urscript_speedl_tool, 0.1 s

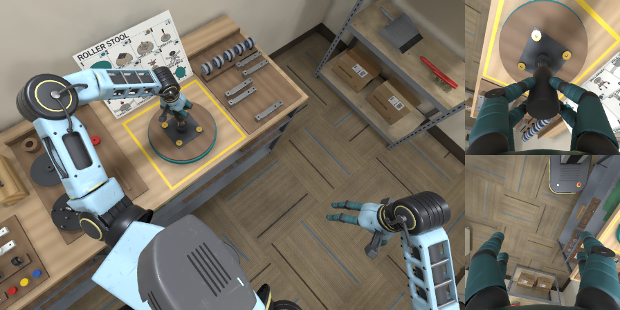R 385 673 70, 0 100 0, -86 0 51, 112, tips 19 -66 131, 19 66 131, -19 66 131, -19 -66 131. L -128 868 501, 7 98 16, -94 1 35, 18, tips 20 17 129, 19 -17 129, -19 -19 130, -19 20 130. Base. Camera 1861, 8 93 35, 100 -9 0

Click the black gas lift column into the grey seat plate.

speedl(in_tool([-0.008, 0.004, 0.002, 0.00, 0.00, 0.00]), a=5) # right
rq_move(0) # right
set_thumb([0.000, 0.000, 0.000]) # right
set_index([0.000, 0.000, 0.000]) # right
set_middle([0.000, 0.000, 0.000]) # right
set_ring([0.000, 0.000, 0.000]) # right
speedl(in_tool([0.003, 0.000, -0.004, 0.00, 0.00, 0.00]), a=5) # left
rq_move(247) # left
set_thumb([0.000, 0.000, 0.000]) # left
set_index([0.000, 0.000, 0.000]) # left
set_middle([0.000, 0.000, 0.000]) # left
set_ring([0.000, 0.000, 0.000]) # left
set_base([0.000, 0.000, 0.00])
